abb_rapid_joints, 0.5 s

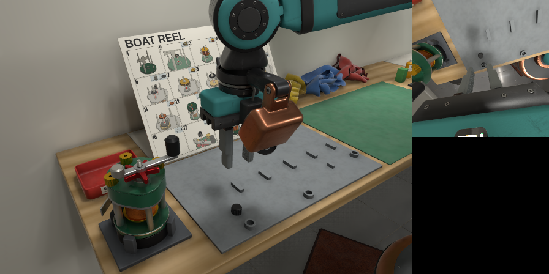R joints -21 5 96 0 79 -113, 661 231 122, 0 0 -100, -72 -69 0, 30. Camera 579 667 409, 26 -83 -49, -96 -29 -2
MoveAbsJ [-21.1,4.7,96.1,-0.1,79.1,-112.6], vmax, fine, tool0;
g_MoveTo 29.6;

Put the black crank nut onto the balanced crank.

MoveAbsJ [-21.2,5.8,102.6,-0.2,71.7,-112.7], vmax, fine, tool0;
